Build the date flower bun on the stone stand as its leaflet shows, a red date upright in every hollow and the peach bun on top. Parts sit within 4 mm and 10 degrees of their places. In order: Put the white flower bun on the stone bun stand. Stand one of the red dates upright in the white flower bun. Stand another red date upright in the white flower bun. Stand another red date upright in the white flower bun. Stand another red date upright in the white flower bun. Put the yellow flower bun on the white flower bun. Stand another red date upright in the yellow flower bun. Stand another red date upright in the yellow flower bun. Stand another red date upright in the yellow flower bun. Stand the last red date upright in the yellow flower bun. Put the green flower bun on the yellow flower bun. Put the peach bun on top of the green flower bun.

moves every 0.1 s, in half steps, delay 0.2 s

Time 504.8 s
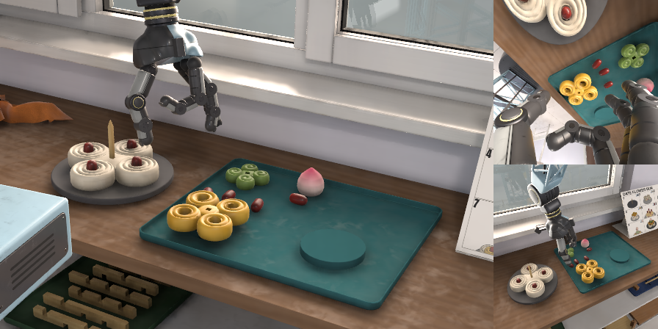C526 R473640581513596476588500548102t500440679i530591678m500566679r470475619e430492523

R522516474509512505500
R520516473511512506500
R520518471511512504500
R520522471509512503500
R520526471509512503500
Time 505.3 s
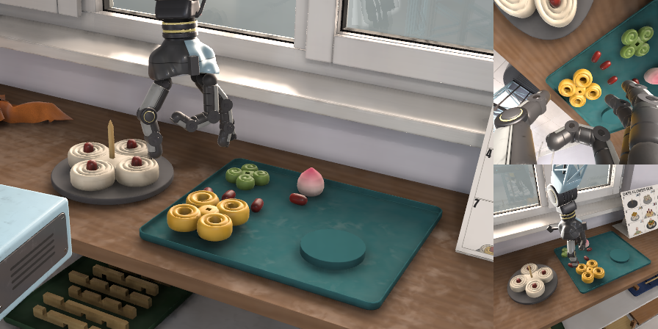C526 R479644574507598484592500538103t500440679i530591678m500566679r470475619e436489519

R520526473509512503500
R518524472509510503500
R520524473509510503500
R520526473509510503500
R517524476508510503500
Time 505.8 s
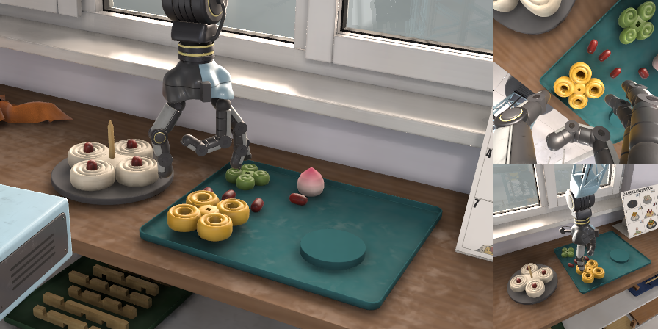C526 R484651567503600492596500528103t500440679i530591678m500566679r470475619e443489515

R511520480508508503500
R509512486506506502500
R506508489504504501500
hold
hold
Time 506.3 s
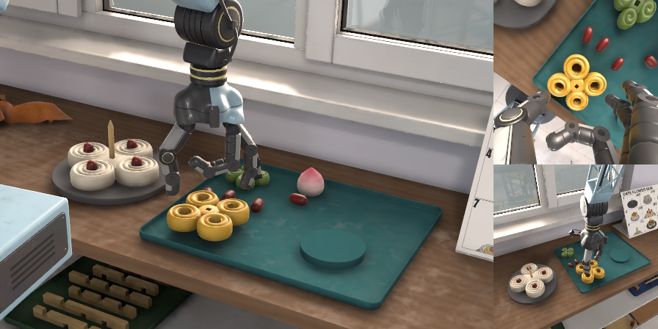C526 R488657561500600499598500520103t500440679i530591678m500566679r470475619e451489513

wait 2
Rt500498501m500501501
R501500498
R501502498m500502500
R500506500t500497500m500503500
R500508500t500497500
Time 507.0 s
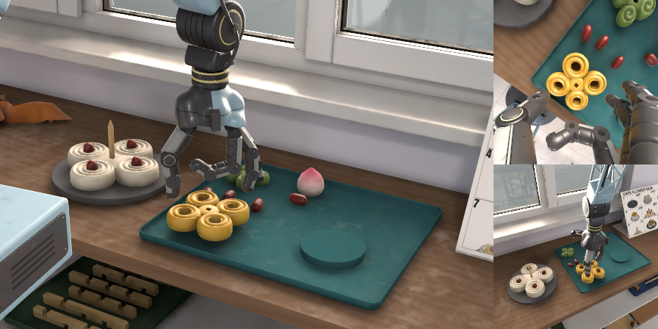C526 R488657560500600500598500520106t500438680i530591678m500567680r470475619e451489512

R500506500t500497500
R500506500t500497500m500502500
R499508502t500497500m500502500
R500508500t500497500m500502500
R501506498t500497500m500502500
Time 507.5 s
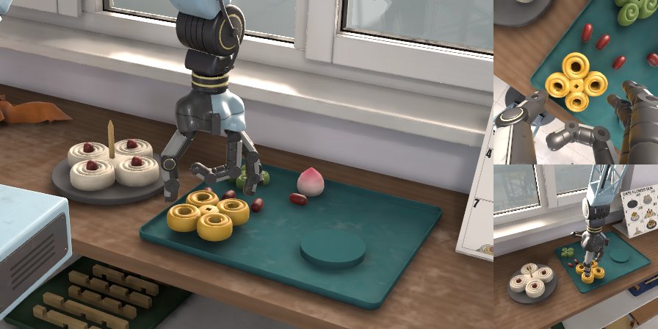C526 R488659560500600500598500520112t500435680i530591678m500570680r470475619e452490513

Rt500497500m500502500
R500502500t500497500m500502500
Rt500497500m500502500
Rt500497500m500502500
Rt500497500m500502500
Rt500497500m500502500
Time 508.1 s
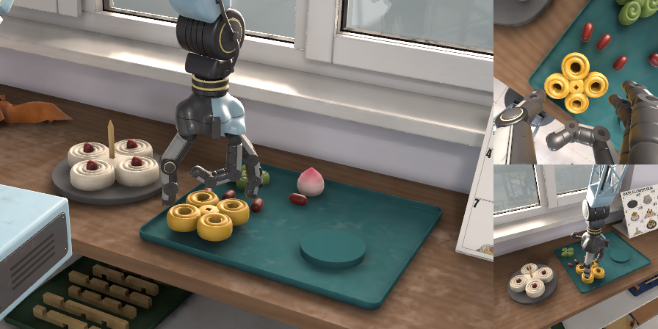C526 R488660560500600500598500520121t500429680i530591678m500574680r470475619e453491514

Rt500497498m500504499
Rt500490497m500502500
Rt500498500m500502500
Rt500501501
Rt500502501m500502500
Rt500500501
Rm500502500
Rt500498500m500502500
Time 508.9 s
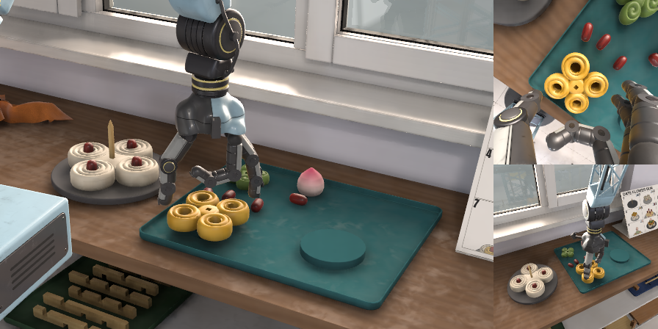C526 R488660560500600500598500520133t500423680i530591678m500580680r470475619e453491514

Rt500497500
Rt500497500m500502500
Rt500496500m500502500
Rt500496499m500502500
Rt500495498m500503499
Rt500494498
Rt500496499m500503500
hold
R500502500t500497500m500502500
R500506500t500497499m500503499
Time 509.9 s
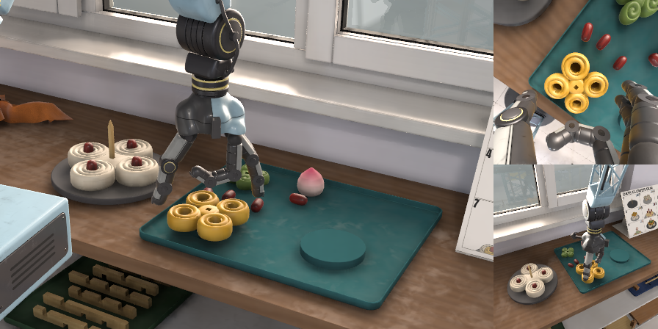C526 R488660560500600500598500520150t500414678i530591678m500587679r470475619e453491514

R500506500t500495498
R500506500t500494497
R500506500t500496498
R500506500
R500504500
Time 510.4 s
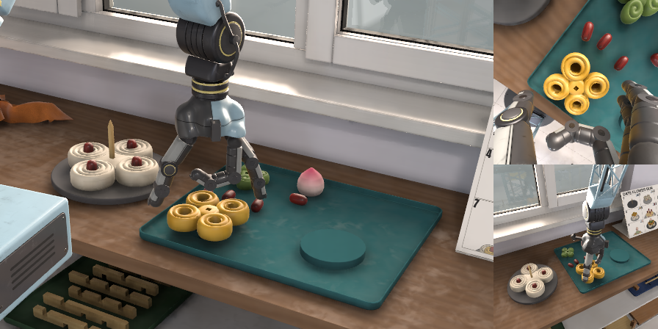C526 R488662560500600500598500520152t500408676i530591678m500590678r470475619e453492515

R500504500
R500506500
R500506500
R500506500
hold
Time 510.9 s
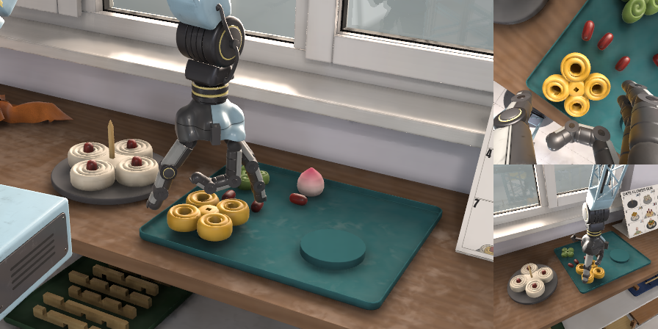C526 R488663561500600500598500520152t500407675i530591678m500590678r470475619e454493516

R500504500
R500504500
R500504500
hold
R501502498
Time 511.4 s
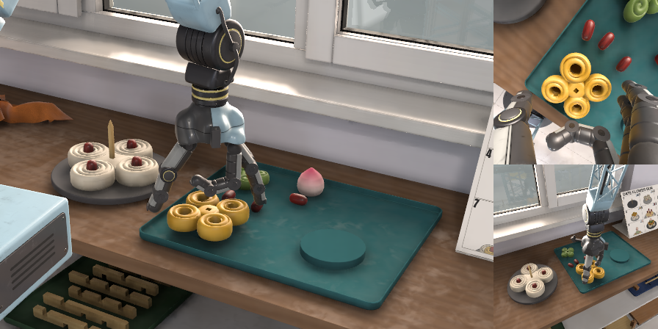C526 R488664561500600500598500520152t500407675i530591678m500590678r470475619e454494516

hold
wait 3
R500502500
R500504500
R500506500
R500508500
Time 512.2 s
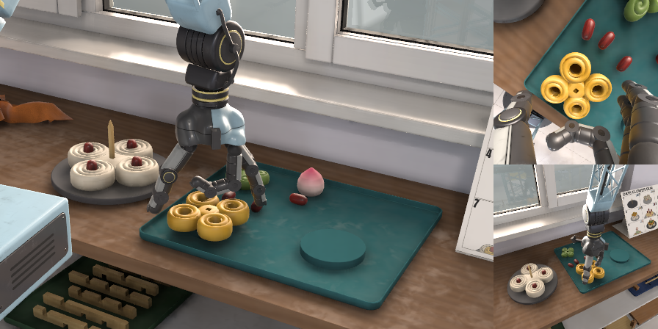C526 R488665560500600500598500520152t500407675i530591678m500590678r470475619e455494517

R498510499
R500510500
R500510500
R500510500
R500510500
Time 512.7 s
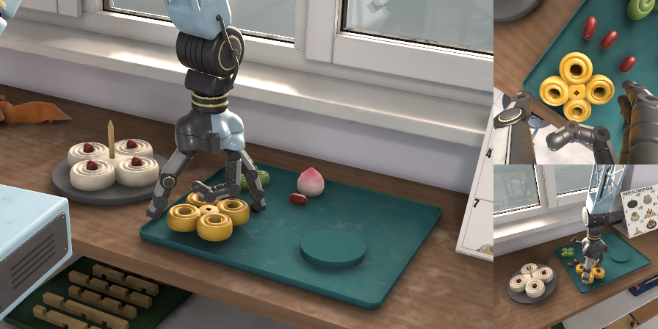C526 R488667560500600500598500520152t500407675i530591678m500590678r470475619e455495518

R500510500
R500510500
R500508500
hold
hold
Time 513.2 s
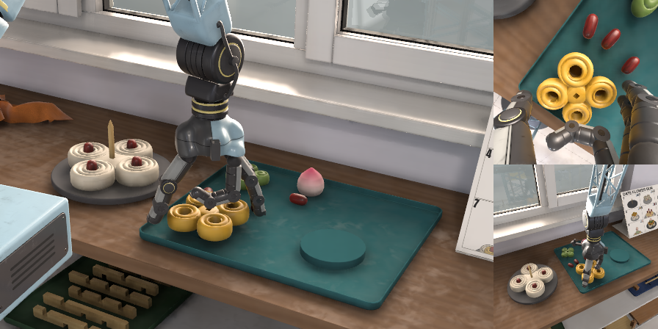C526 R488670560500600500598500520152t500407675i530591678m500590678r470475619e457497520

R500500500
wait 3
Rt500498498i500501499m500502498
Rt500500499i500493503m500493503
Rt500502500m500493502
Rt500505502i500493503m500493503
Rt500506502i500495502m500495501
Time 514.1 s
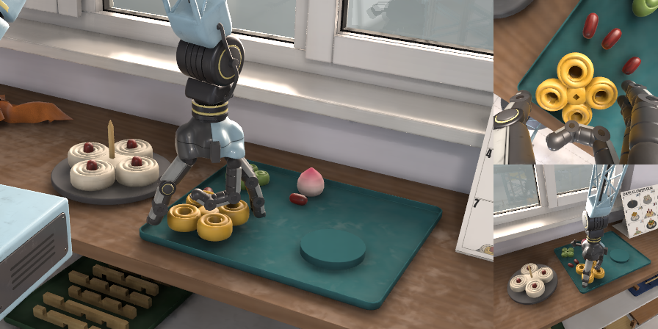C526 R488671561500600500598500520152t500406674i530588679m500587679r470475619e457498520

Rt500505502i500497501m500496501
Rt500504502m500497501
Rt500504501i500499500m500497501
Ri500499500
Ri500499500
Rt500503500i500498500m500498500
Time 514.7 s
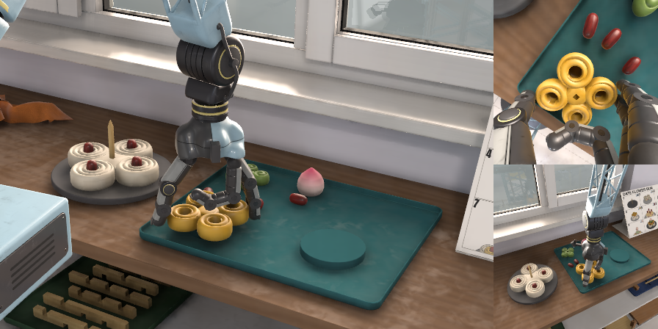C526 R488671561500600500598500520143t500414677i530582681m500580681r470475619e457498520

hold
Rt500504500i500498500
Rt500503501i500498500
Ri500498500m500497501
Ri500497500
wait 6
Rt500499498i500502498m500502498
Rt500505501i500497500m500500499
hold
Rt500504501
Rm500501500
hold
hold
hold
hold
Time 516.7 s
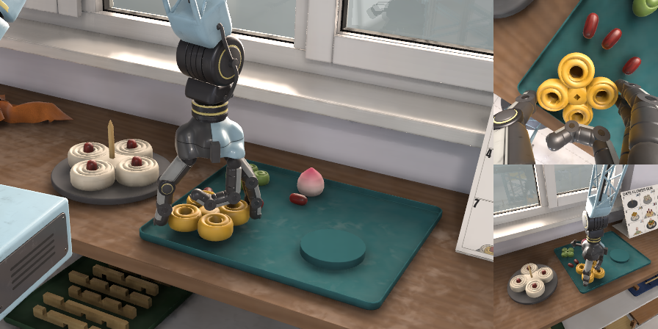C526 R488671560500600500598500520142t500417677i530578680m500582680r470475619e457498520

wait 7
Rt500513502i500493501m500497500
Rt500514502i500491501m500486503
hold
Rt500510502i500489502
hold
Rt500511502
hold
hold
hold
R501492498
R501484498
R500470500
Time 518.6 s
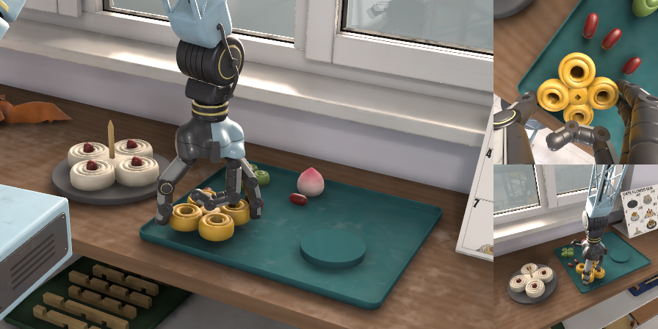C526 R488671561500600500598500520138t500420676i530578679m500581680r470475619e457498520

R501456503e488472475
R499444502e481466468
R496438505e474464466
R488440511e468468470
R482444517e466472476
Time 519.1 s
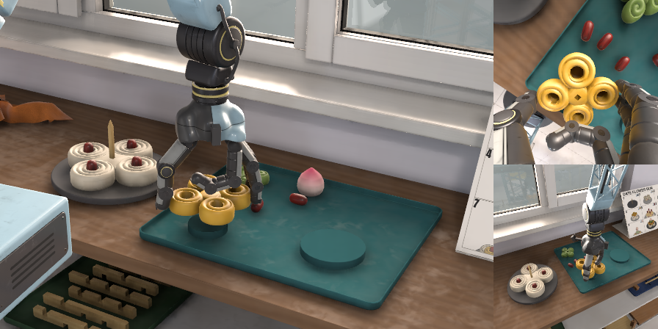C526 R488662561500600500598500520138t500420676i530578679m500581680r470475619e454492515

R476448521e466476482
R472450526500502500500e467478485
R469456530e468482489
R466460533e471488492
R462468536
